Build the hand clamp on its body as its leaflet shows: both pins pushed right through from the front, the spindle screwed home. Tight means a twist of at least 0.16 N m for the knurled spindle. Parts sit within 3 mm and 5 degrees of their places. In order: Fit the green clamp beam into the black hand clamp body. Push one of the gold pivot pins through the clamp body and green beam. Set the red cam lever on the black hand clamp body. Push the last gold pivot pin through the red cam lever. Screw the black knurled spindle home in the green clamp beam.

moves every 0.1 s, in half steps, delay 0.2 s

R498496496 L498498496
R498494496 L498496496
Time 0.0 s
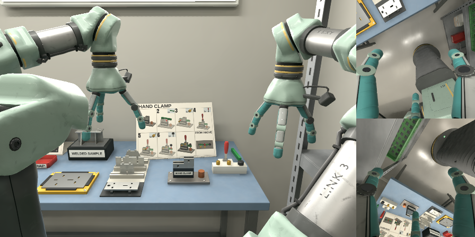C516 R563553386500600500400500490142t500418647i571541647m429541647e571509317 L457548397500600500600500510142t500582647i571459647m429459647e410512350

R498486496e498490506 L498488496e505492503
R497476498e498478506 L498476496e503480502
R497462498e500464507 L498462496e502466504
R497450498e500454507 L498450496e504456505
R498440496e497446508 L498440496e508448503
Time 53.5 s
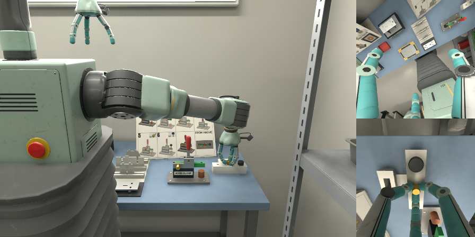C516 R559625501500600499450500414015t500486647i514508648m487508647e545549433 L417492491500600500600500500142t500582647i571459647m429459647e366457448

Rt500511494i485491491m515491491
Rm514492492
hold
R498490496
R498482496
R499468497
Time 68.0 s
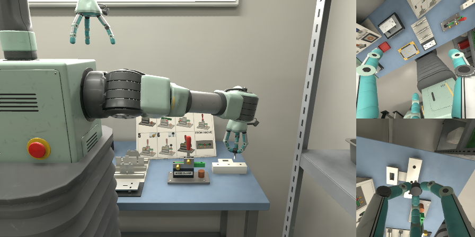C516 R564607497500600500472500404023t500481646i517510647m483510646e549542428 L417492491500600500600500500142t500582647i571459647m429459647e366457447

R403472465496416502500
R395476463496416502500
R388482460498422503500
R392494460498444503500
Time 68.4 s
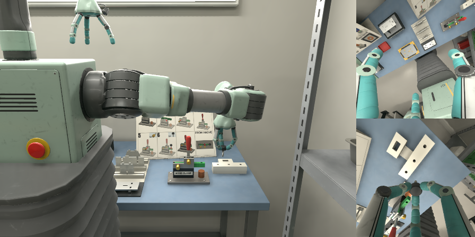C516 R549602492501600499518499402022t500482646i517510647m483510646e552539422 L417492491500600500600500500142t500582647i571459647m429459647e366457448

R404504464499468502500
R431512474
R456516483t500510496i486491493m512493494
R479512491499500502500t500508496i488492494m510494495
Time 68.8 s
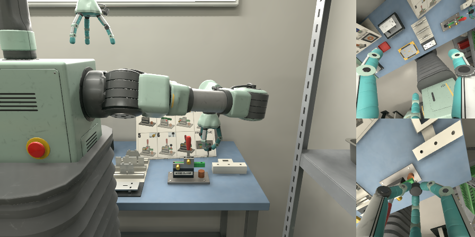C516 R530601486500600498553498415022t500482646i517510647m483510646e553539420 L417492491500600500600500500142t500582647i571459647m429459647e366457448

R491508496
hold
R497498498i488493494
hold
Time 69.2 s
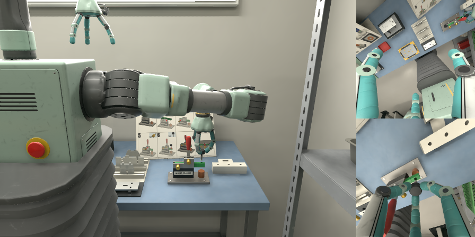C516 R526603484500600497553498415023t500481646i517509647m483510646e553540421 L417492491500600500600500500142t500582647i571459647m429459647e366457448

hold
hold
hold
R500498500
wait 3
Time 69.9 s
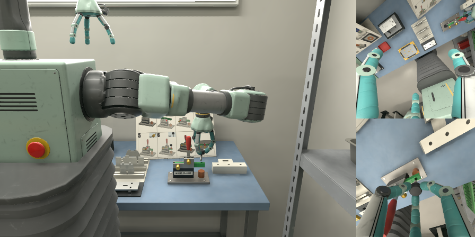C516 R526604485500600497553498415023t500481646i517509647m483510646e553540421 L417492491500600500600500500142t500582647i571459647m429459647e366457448

hold
R499500497501500498500
R501504496
R501508496
R499510497
R499510497
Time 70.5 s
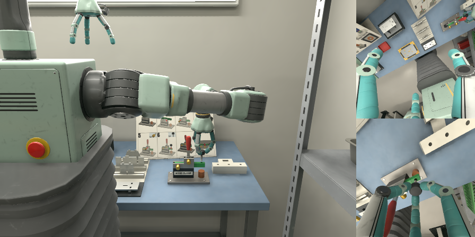C516 R526604485500600498553498415023t500481646i517509647m483510646e553540421 L417492491500600500600500500142t500582647i571459647m429459647e366457448

R498508499
R497504498
hold
hold
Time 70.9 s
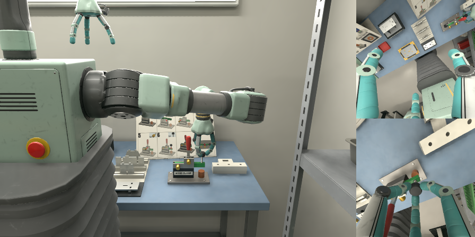C516 R527606485500600498553498415023t500481646i517509647m483510646e553541421 L417492491500600500600500500142t500582647i571459647m429459647e366457448

hold
R499504497
R499512497
R499520497
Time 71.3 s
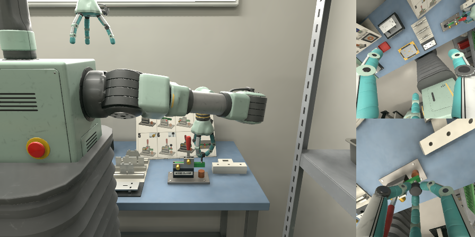C516 R526607485500600498553498415023t500481646i517509647m483510646e553541421 L417492491500600500600500500142t500582647i571459647m429459647e366457448

R497524498
R497522498
R497520498
R498514499
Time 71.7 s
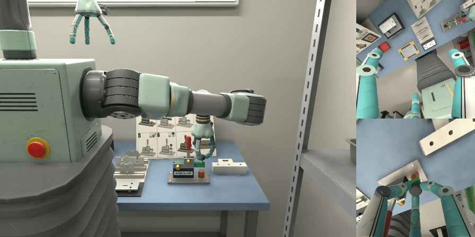C516 R527611485500600498553498415023t500481646i517509647m483510646e552542421 L417492491500600500600500500142t500582647i571459647m429459647e366457448

R499508497502508501500
R499502497501542503500
R499500497500584507500t500509497i488492494
R501502496495616518500
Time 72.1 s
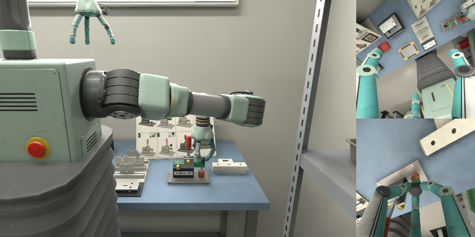C516 R527613485500600498551498414023t500481646i517509646m483510646e552544421 L417492491500600500600500500142t500582647i571459647m429459647e366457448

R502502497490628529500t500510496i487492493m512493494
R502504497486630536500t500511495i485491492m513491493
R502504497480630535500t500512494i483491491m515490491
R499504497475636524500t500512495i484491492
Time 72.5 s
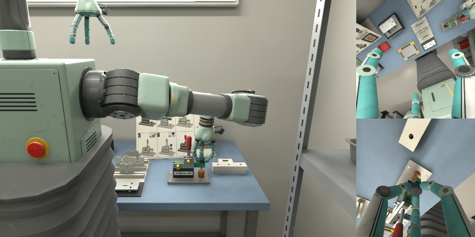C516 R527613485486599499485497401023t500481646i517509646m483510646e553542418 L417492491500600500600500500142t500582647i571459647m429459647e366457448

R497502498470640514500
R495498497463644505500m517490490
R495498497462646504500
R495498497460648503500e499488509
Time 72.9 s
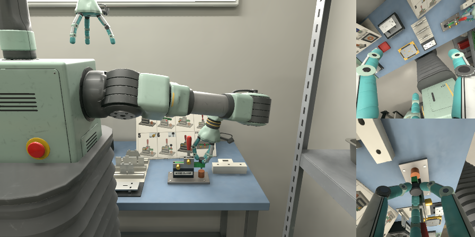C516 R527614485475597501428482433022t500482645i516510646m482510646e554542416 L417492491500600500600500500142t500582647i571459647m429459647e366457448

R494498498460648503500
R494500498460648503500t500510496i482491490
R494502498461646501500
R494502498461646501500i480491489m514488491
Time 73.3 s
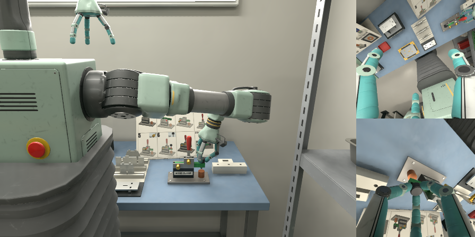C516 R527613485475597500406476523022t500483645i518509647m484511646e554539417 L417492491500600500600500500142t500582647i571459647m429459647e366457448

R494502498461646501500i481492490m513488492
R494500498460646503500
R494498498462646504500
R494498498460646503500i478493489m511489494
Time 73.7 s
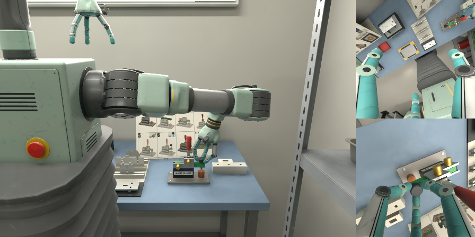C516 R527614484475597500445486582022t500482646i519509647m485510644e554538417 L417492491500600500600500500142t500582647i571459647m429459647e366457448

R495496497461648501500
R495496497461648501500t501512495i478494489m509491496
R495498497461648501500e499488509
R495500497461646501500t501514494i479495489
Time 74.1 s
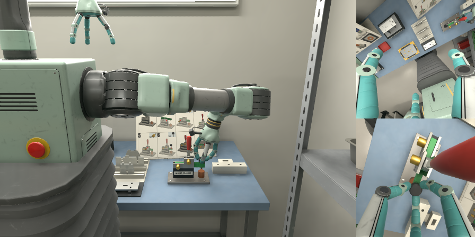C516 R527614485475597500524506597022t500480647i518508647m485509643e554537417 L417492491500600500600500500142t500582647i571459647m429459647e366457448

R495500497460646503500
R497500498460646503500
R497500498461646501500t501514493i482494491m513494495
R498500496461646501500
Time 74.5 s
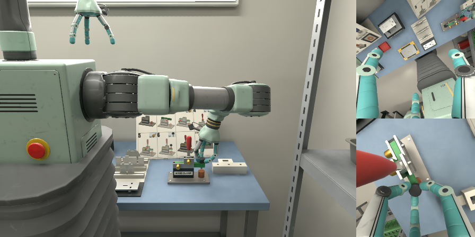C516 R527614485475597500591524535022t500480647i515509646m482507645e555535418 L417492491500600500600500500142t500582647i571459647m429459647e366457447

R496498495464638500500t501514493i485493493m516494493
R496498495473600501500
hold
hold
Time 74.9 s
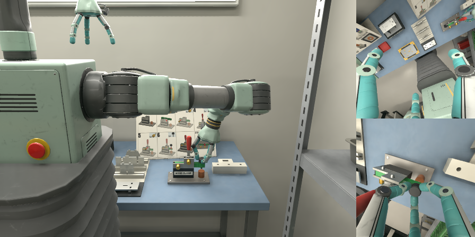C516 R527614485475597501590524464022t500481647i515509645m481508646e555534418 L417492491500600500600500500142t500582647i571459647m429459647e366457447

R495500497499504502500i486493494m517493492
hold
R496500495499500502500
R498498496498500503500t500507497i493496497m509496496
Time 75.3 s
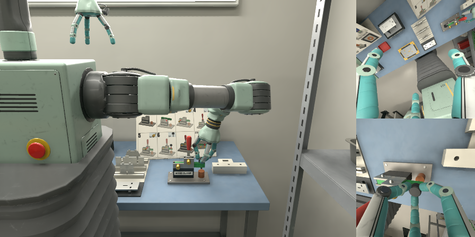C516 R527614485475597501584522450022t500481647i515509645m481509646e555534418 L417492491500600500600500500142t500582647i571459647m429459647e366457447

R498496496498500506500t500499500i499500500m500499500
R498496496505476511500t500499500i501501500m499501500
R498496496520434513500t500498500i502501501m498501500
R499496497533396512500t500497500i503502500m497502500
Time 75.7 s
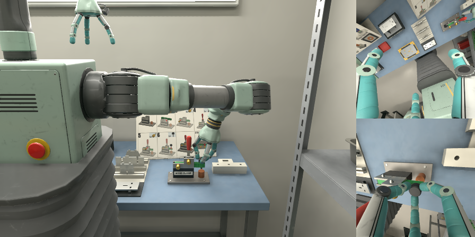C516 R527613485472596500584524451026t500479647i516510645m479509647e555534418 L417492491500600500600500500142t500582647i571459647m429459647e366457447

R499496497541374507500t500496500m497502500
R498494499546368504500i502501500m499501500
R497496498547366502500t500498500i502501501m500501500e498504503
R497496498548364500500i503501501m501501500
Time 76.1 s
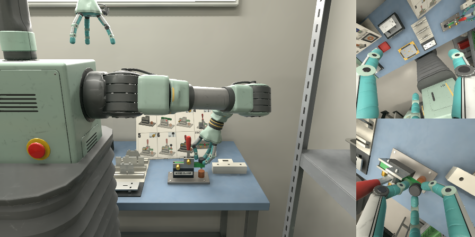C516 R527613484467595500594533504032t500476647i519512645m477511647e555535417 L417492491500600500600500500142t500582647i571459647m429459647e366457447

R499496497548364500500m501501500
R498496499548364500500m500501500
R499498497546366499500m500501500
R498496496546366499500i501500501
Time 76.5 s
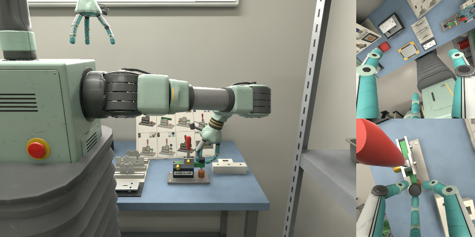C516 R527613485467594500562521575035t500474647i521512646m477512647e555536417 L417492491500600500600500500142t500582647i571459647m429459647e366457448

R497496498546366499500
R497496498548366500500
R498496499548366500500
R497498498547366502500
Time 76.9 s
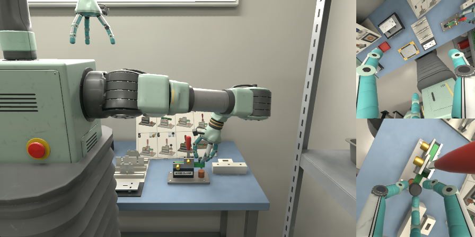C516 R527613484468595500492497600036t500474647i522513647m477513647e555538417 L417492491500600500600500500142t500582647i571459647m429459647e366457448

R498496499546366499500
R497498498546366499500
R498496496546366499500e498504503
R498496496546366499500
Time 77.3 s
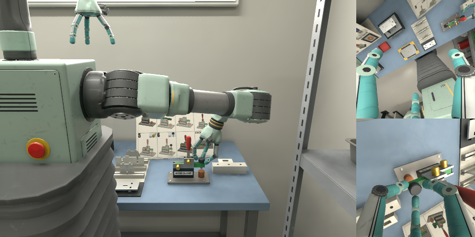C516 R527613485467594500427475564036t500474647i522513647m477513647e555540416 L417492491500600500600500500142t500582647i571459647m429459647e366457448

R497496498548366500500
R498496499548364500500
R497498498548364500500
R498496499546364499500
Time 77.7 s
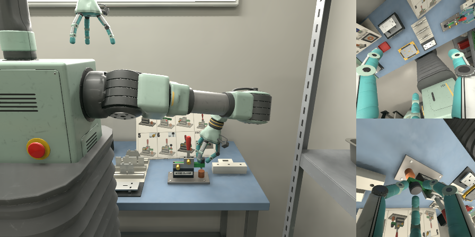C516 R527613484467595500406468489036t500474647i522513647m477513647e555540416 L417492491500600500600500500142t500582647i571459647m429459647e366457448

R498498496546366499500
R497498498546366499500
R498498496545366501500
R498496499547366502500
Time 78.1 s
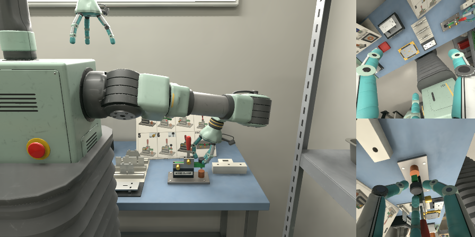C516 R527613484468595500450483415036t500474647i522513647m477513647e554543415 L417492491500600500600500500142t500582647i571459647m429459647e366457448

R499496497547366502500
R499496497540382500500
R498496496530414498500
R497498498519442496500
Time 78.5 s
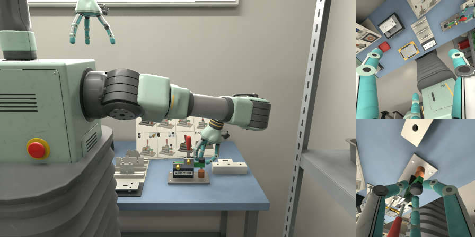C516 R527613485467594500514505401036t500474647i522513647m478513646e554544415 L417492491500600500600500500142t500582647i571459647m429459647e366457448

R496496499514460497500e493520507
R494496501512466496500e486548503
R494496498511468498500e478578497
R497498498511468498500e468598498
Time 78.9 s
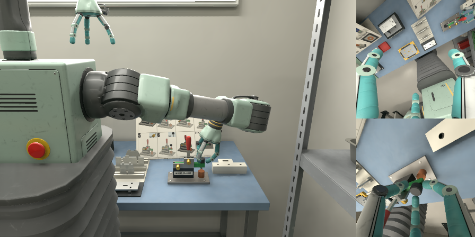C516 R527613485469595500548515413036t500474647i522513647m478513646e554546415 L417492491500600500600500500142t500582647i571459647m429459647e366457448

R501500496511468498500e458604501
R501498496509472497500e458592506
R501498496507482497500
hold
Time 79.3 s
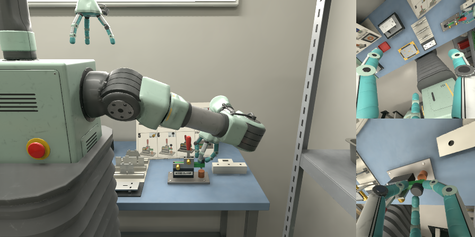C516 R527613485470595500565520426036t500474647i522513647m478513646e548563414 L417492491500600500600500500142t500582647i571459647m429459647e366457448

hold
hold
R498498499501500496500t500503499i498499500m501499500
R497500498498506492500t500506499i495497500m504498500
R497500498488542492500
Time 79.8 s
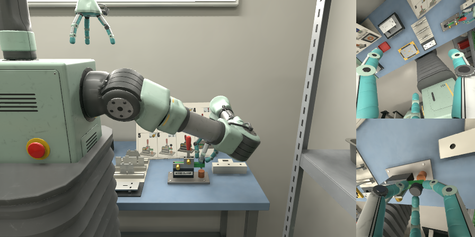C516 R527613484471596500567521429036t500474647i522513647m478513646e546566414 L417492491500600500600500500142t500582647i571459647m429459647e366457448

R497498498477584495500t500505500i495497500m504498500e504488505
R499498497468620498500t500504500i499500499m504498500
R498498496464634500500t500501500i496499499m503498499
R498498496464638500500t500505498i490496496m508494496
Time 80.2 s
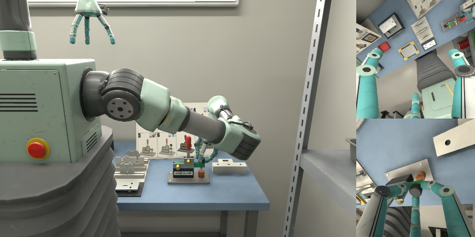C516 R527614485474597500554515417027t500480646i519510647m481512647e547565414 L417492491500600500600500500142t500582647i571459647m429459647e366457448

R498500499464638500500t500509495i484493492m513491492
R497498498464638500500t500511494i483493491m515490491
R497496498464638500500t500510495m514490492
R497496498462638499500
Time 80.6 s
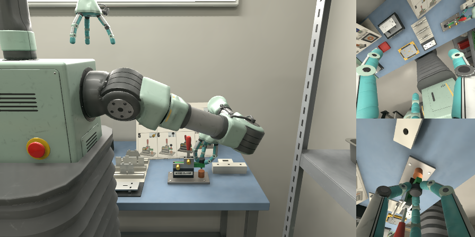C516 R527614484474597500482495402024t500482646i518509647m482511647e549560414 L417492491500600500600500500142t500582647i571459647m429459647e366457448

R497494498462636499500t500508497i485495493m512491493
R497494498461636501500t500509496i483494492m513489492
R495492497463638502500
R495494497463638502500
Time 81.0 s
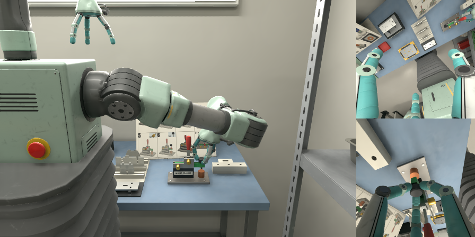C516 R527614485475597500419479445023t500483645i518508646m483512646e551556414 L417492491500600500600500500142t500582647i571459647m429459647e366457448

R495496497464638500500t500508497i482494492e501492506
R497498498464638500500
R496498499464638500500
R496498499463638502500
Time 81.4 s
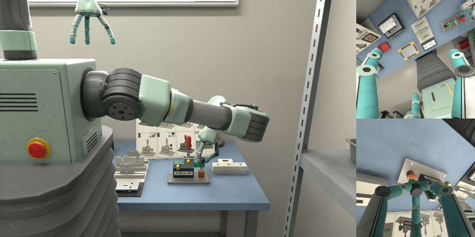C516 R527614484475597500406475522023t500482645i518508647m483511646e552552414 L417492491500600500600500500142t500582647i571459647m429459647e366457448

R497498498463638502500
R497498498463638502500i481495490m511491494
R498496499464638500500
R497496498464636500500t500509497i483497492m508493497
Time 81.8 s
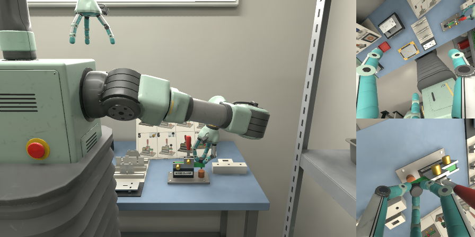C516 R527614484475597500450487585022t500481646i518508648m484510645e553550415 L417492491500600500600500500142t500582647i571459647m429459647e366457448

R497494498464638500500t500508497i485498493m506494499
R498496496463638502500m505496499
R498496499463638502500i486498493
R498498499463638502500m507496498
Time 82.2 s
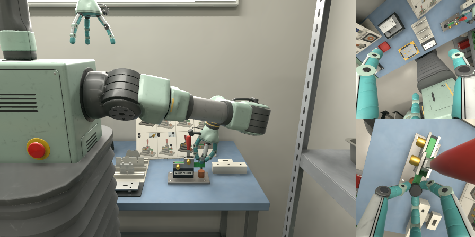C516 R527614485475597500524506597023t500481647i518508647m483509644e553547415 L417492491500600500600500500142t500582647i571459647m429459647e366457448

R498500499464638500500
R499500497464638500500i489496495
R499500497464638500500
R499498497463638502500t500510495i489495495m512496496
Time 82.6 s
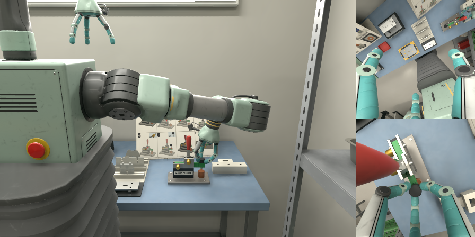C516 R527614485475597500589523540023t500480647i515509646m481508646e554545416 L417492491500600500600500500142t500582647i571459647m429459647e366457448

R498498496466630501500t500511495i488495495m514495495
R498498496473594501500t500512494i487494494m516493493
R498496496486552500500i488494494
hold
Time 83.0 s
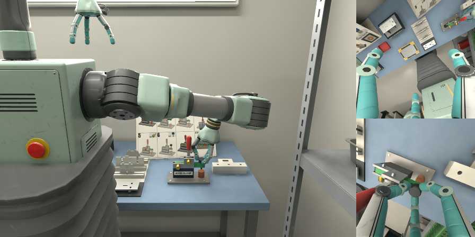C516 R527614485474597500593525472023t500481646i515509645m481509647e554544416 L417492491500600500600500500142t500582647i571459647m429459647e366457448

Ri488494495
hold
hold
R497494498499500504500t500506498i494497498m508496497
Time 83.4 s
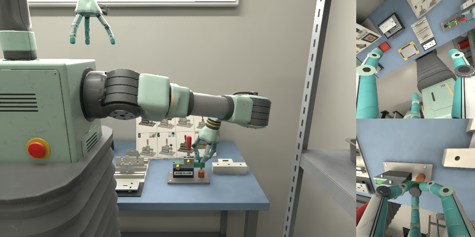C516 R527614485475597500584522450023t500481646i515508645m481510647e554543416 L417492491500600500600500500142t500582647i571459647m429459647e366457448

R498492499502494508500t500500499i499500500m500500501
R499492497511458512500t500498500i501501500m499501500
R499492497526416512500t500497500i502501500m498501499
R498494496537382510500t500497500i503501500m498502499
R497496498544370505500t500497500i503501500m497502500
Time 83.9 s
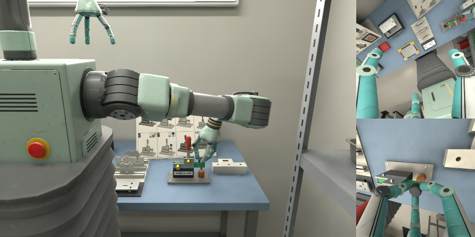C516 R527613485471596500585526454026t500479646i516510645m479510648e554543415 L417492491500600500600500500142t500582647i571459647m429459647e366457448

R498498499547366502500
R498498499548366500500t500498500i502501501m499501500
R498496499546364499500i502501501
R499496497546366499500t500499500i502502501
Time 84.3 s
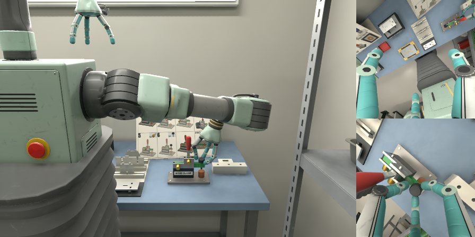C516 R527613484467595500592532524032t500476646i519511645m477512647e554545415 L417492491500600500600500500142t500582647i571459647m429459647e366457448

R498496496546366499500
R498498496545366501500
R497496498545364501500i501500500
R497496498547364502500
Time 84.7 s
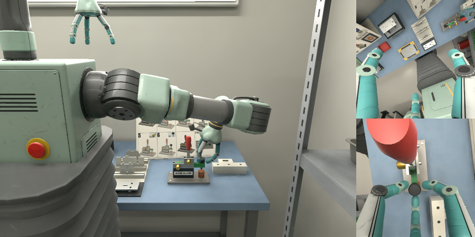C516 R527613485468595500547516587035t500475646i521513646m477513647e554547415 L417492491500600500600500500142t500582647i571459647m429459647e366457448

R498496499548366500500
R499498497548366500500
R498498499548366500500
R497498498546366499500e489528505
